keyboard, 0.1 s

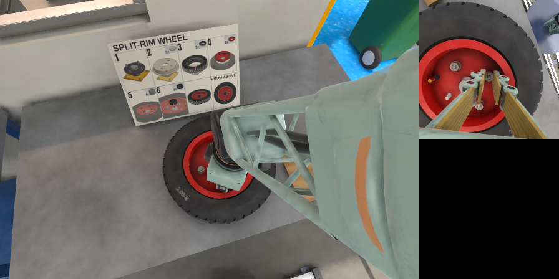R 56 681 178, 0 100 0, -33 0 -94, 18. Base. Camera 1575, 1 91 42, 100 -1 0

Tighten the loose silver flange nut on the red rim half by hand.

> e9 x9
